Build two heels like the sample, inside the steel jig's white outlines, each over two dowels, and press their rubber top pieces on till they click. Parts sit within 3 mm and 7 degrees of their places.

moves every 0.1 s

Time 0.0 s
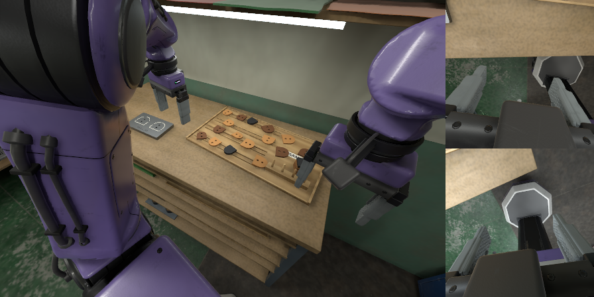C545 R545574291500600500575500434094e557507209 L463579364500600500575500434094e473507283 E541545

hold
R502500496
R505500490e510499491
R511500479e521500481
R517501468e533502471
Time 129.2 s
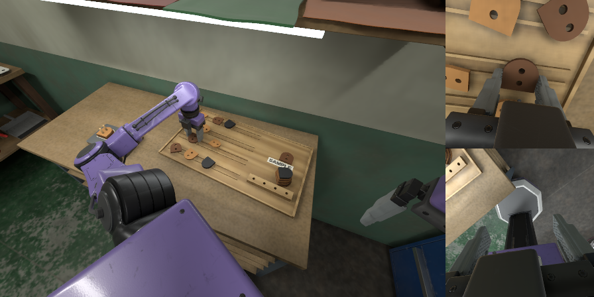C551 R562572263500600500565500424094e572509180 L468647384500600500414500550050e412606323 E550551

hold
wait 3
L500491500
L500481500
L500466500
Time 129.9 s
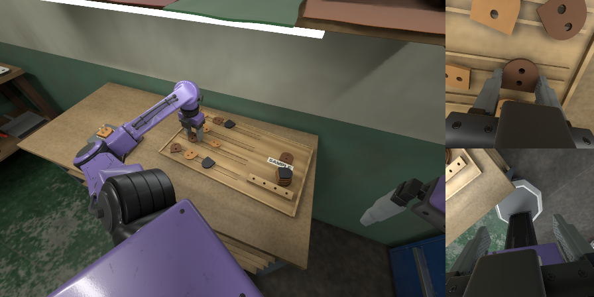C551 R562572263500600500565500424094e572509180 L468645384500600500414500550050e412605323 E550551

L498457499
L487458500500495500500
L472467501500489500500e491493493
L448480502499476500500e486503480
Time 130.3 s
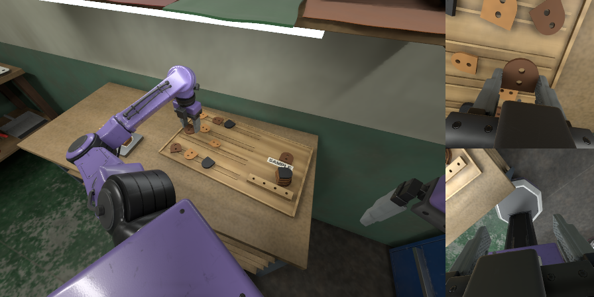C551 R562572263500600500565500424094e572509180 L465632384501600500412500547050e409599324 E550551

L429489502499464500500e483508471
L417495502499451501500
L414498502499443501500
L419499502499438501500
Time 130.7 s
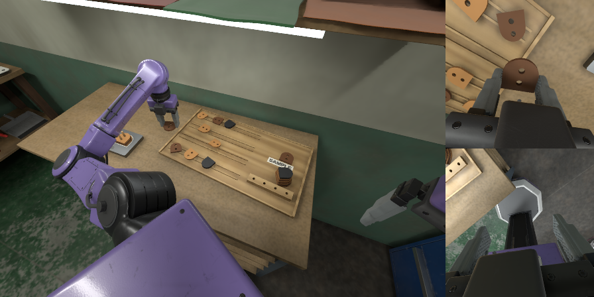C551 R562572263500600500565500424094e572509180 L442629385501600500400501503050e404601315 E550551

L425499501499435501500e485493476
L433499500499434501500e488493480
L438500500500434501500
L442501501500434501500
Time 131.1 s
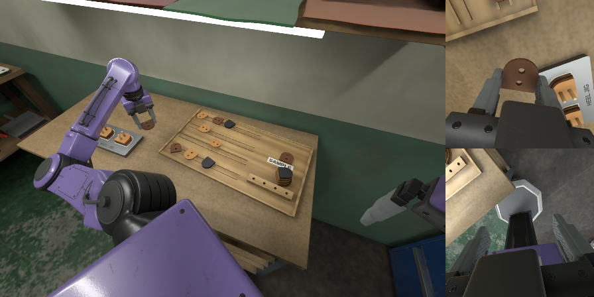C551 R562572263500600500565500424094e572509180 L419629385501600500423501436050e399599308 E550551

L445501501500434501500
L447500501500434501500e492486491
L449500501500435500500e494488494
L449500501500435500500e495488495
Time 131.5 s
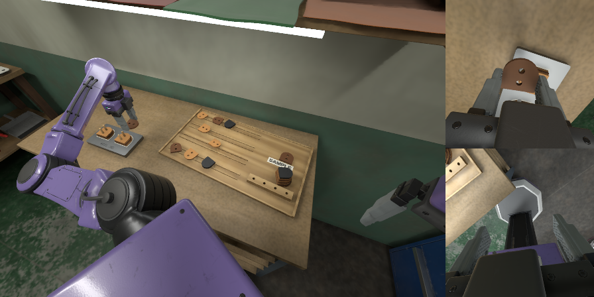C551 R562572263500600500565500424094e572509180 L402629385501600500486500401050e397595304 E550551

L450501501500435500500e495485498
L449501502500435500500e497487500
L448501502500436501500
L450501501500440501500
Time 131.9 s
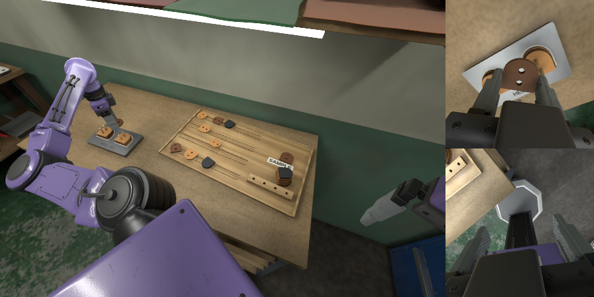C551 R562572263500600500565500424094e572509180 L386629386502600500555500417050e396590304 E550551

L454503500500446501500
L461506500501456501500e500493505
L469509500501467501500e501498506
L479510500501479501500e501502506
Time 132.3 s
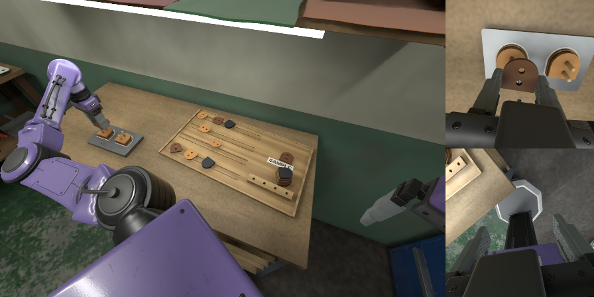C551 R562572263500600500565500424094e572509180 L372631386500600501590500457050e396587306 E550551

L489509501500489500500
hold
L499503500
hold
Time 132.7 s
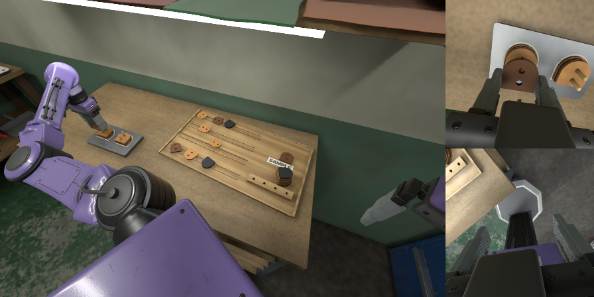C551 R562572263500600500565500424094e572509180 L370633386500600501594500466050e396587307 E550551

hold
hold
L501501501
L502503501
L502504501
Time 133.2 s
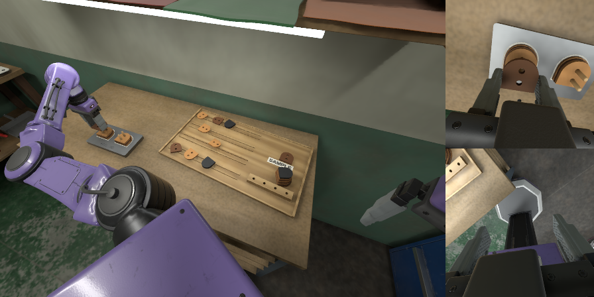C551 R562572263500600500565500424094e572509180 L370634386500600501594500466050e396587307 E550551

L502504500
L501504500
L501504500
L501504500
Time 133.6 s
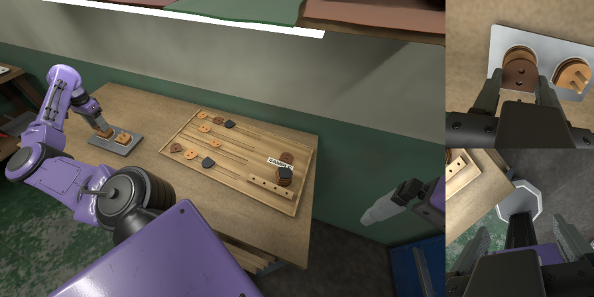C551 R562572263500600500565500424094e572509180 L370635386500600501594500466050e396588307 E550551

L500504500
L500503500
hold
hold
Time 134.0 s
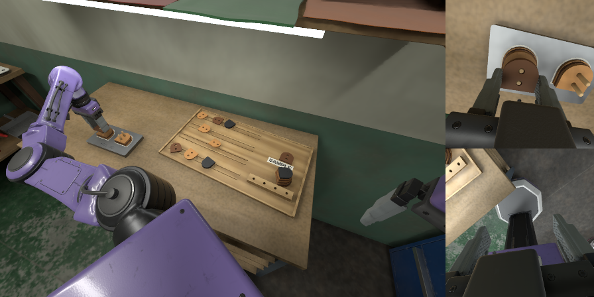C551 R562572263500600500565500424094e572509180 L370636386500600501594500466050e396588307 E550551

hold
L500507499500501500500
L499514499500502500500
L499517499500503500500
L500514500500502500514
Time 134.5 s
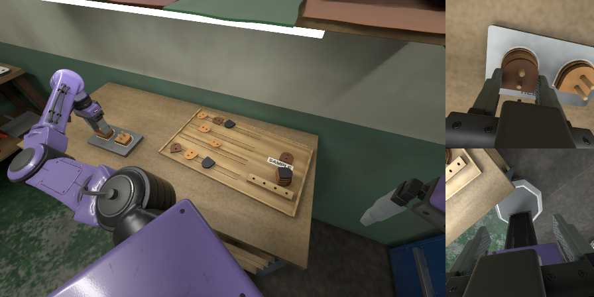C551 R562572263500600500565500424094e572509180 L370640386500600501593500464050e396589307 E550551

L500508500500501500512
hold
hold
hold
hold
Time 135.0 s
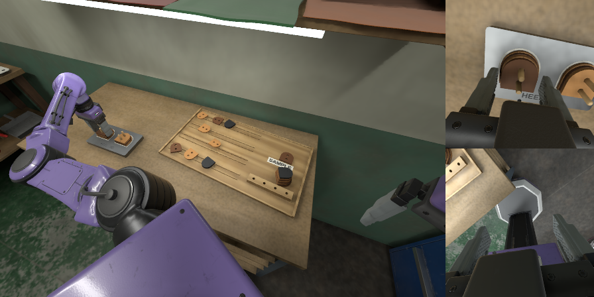C551 R562572263500600500565500424094e572509180 L370642386500600501593500464062e396590307 E550551

L500491500
L501482500
L506472499e498493498
L514470497500501500503e497494494
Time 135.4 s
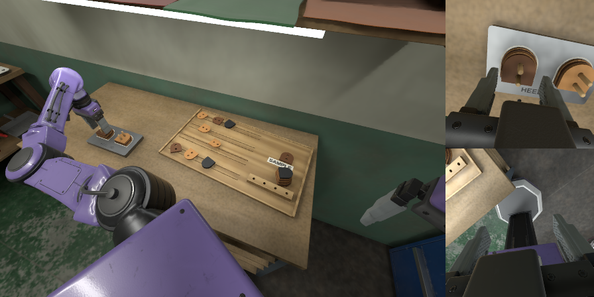C551 R562572263500600500565500424094e572509180 L371636386500600501593500464063e396588306 E550551

L534475494e495497486
L555483491
L574492488500501500500
L586498486
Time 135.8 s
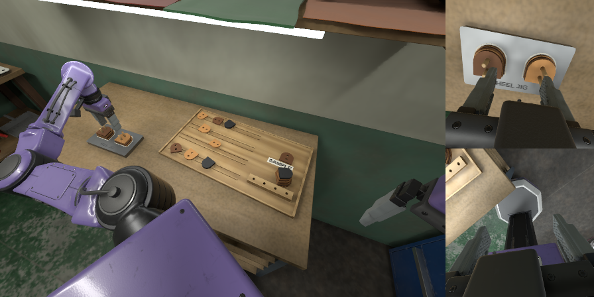C551 R562572263500600500565500424094e572509180 L388631384500600502593501463065e394587301 E550551

L592501485499502499500e496494489
L595502485499502499500e498493497
L595501484e500492505
L594500482499502499500e501489510
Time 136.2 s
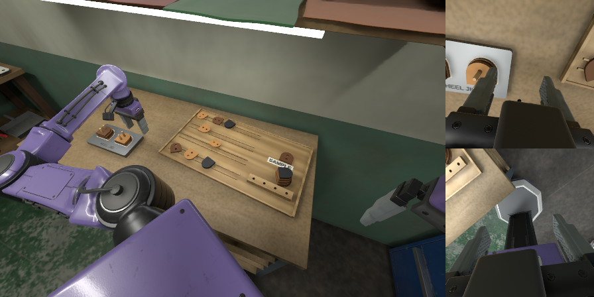C551 R562572263500600500565500424094e572509180 L417631379499600502592501461065e393585298 E550551

L594499482499502499500e504489519
L594499482499502499500
L594500483499502499500
L595501484499502499500
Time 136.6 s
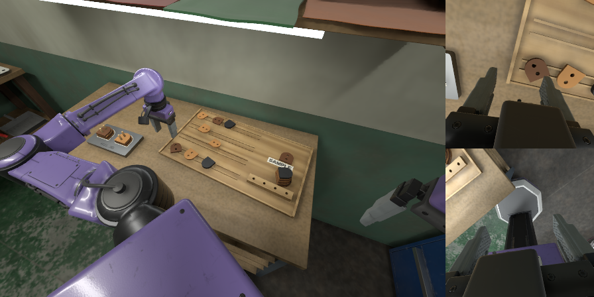C551 R562572263500600500565500424094e572509180 L447631374499600501591501459065e395581306 E550551

L595501484499502499500
L596500485499502499500
L597500484500502499500
L598500485500502499500
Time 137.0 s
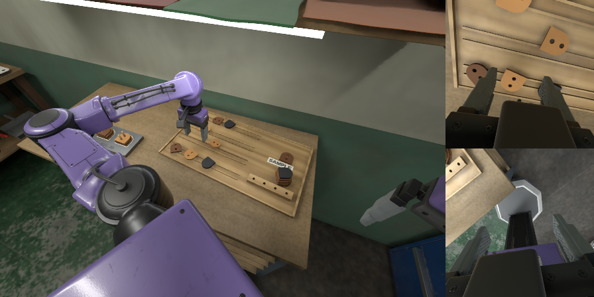C551 R562572263500600500565500424094e572509180 L477631369499600501590501457065e404577323 E550551

L598501484500502499500
L597501484500502499500
L596500483500502499500
L595499482500502499500
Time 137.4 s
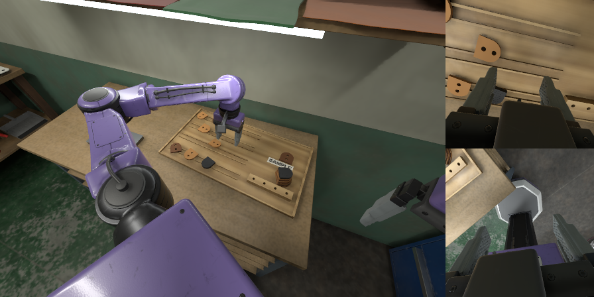C551 R562572263500600500565500424094e572509180 L508631364499600500589501455065e423575342 E550551

L594498482500502499500
L594499482500502499500
L595500483500502499500e590497520
L594502484
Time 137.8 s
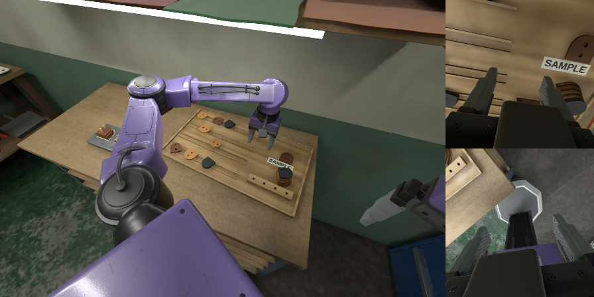C551 R562572263500600500565500424094e572509180 L537631359499600500588501453065e450573353 E550551

L586505485
L573508487500501499500
L553508490
L534507494
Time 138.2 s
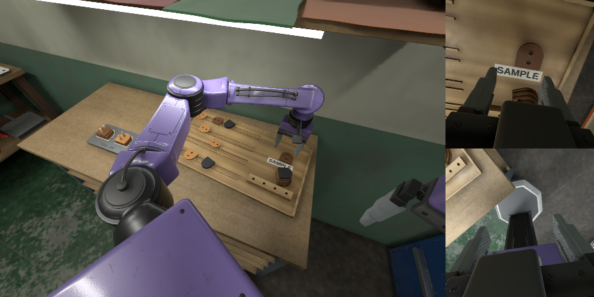C551 R562572263500600500565500424094e572509180 L559633355499600499588501452065e474573353 E550551

L518505497
hold
L503501500
hold
hold
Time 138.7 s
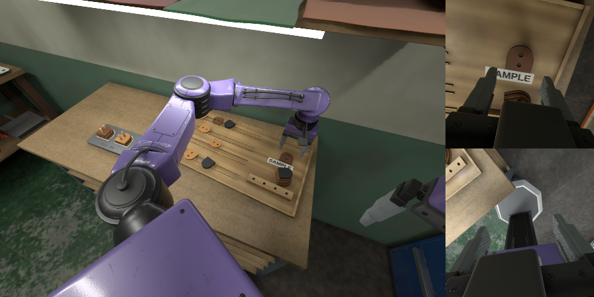C551 R562572263500600500565500424094e572509180 L563634355499600500588500452065e479573352 E550551

L500508500e499508501
L500517500
L499530500500501500500
L499536501
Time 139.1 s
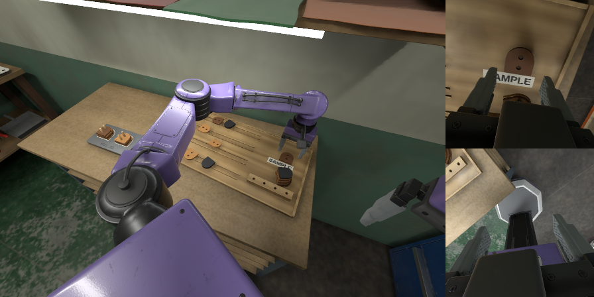C551 R562572263500600500565500424094e572509180 L563638355500600500588500452065e479576352 E550551

L498534501
L499526501
L499516500
hold
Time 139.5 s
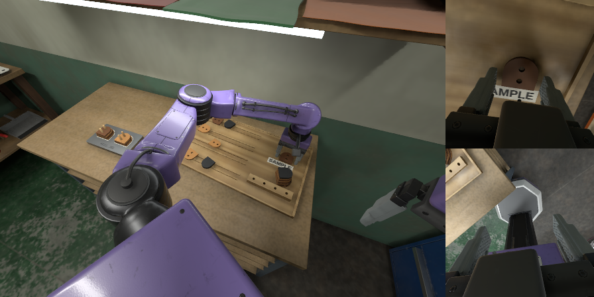C551 R562572263500600500565500424094e572509180 L562648355499600500587500452065e479579352 E550551

hold
L500500500501500499460
L500500500501500500460
L500499500500500500460
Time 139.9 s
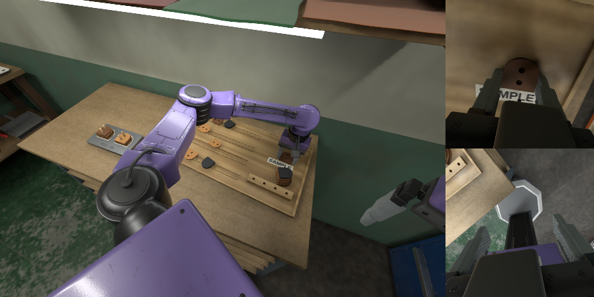C551 R562572263500600500565500424094e572509180 L562648355500600500587500451050e479580352 E550551

L500499500500500500490e499503500
L500500500500500500490
L500500500500500500490
hold
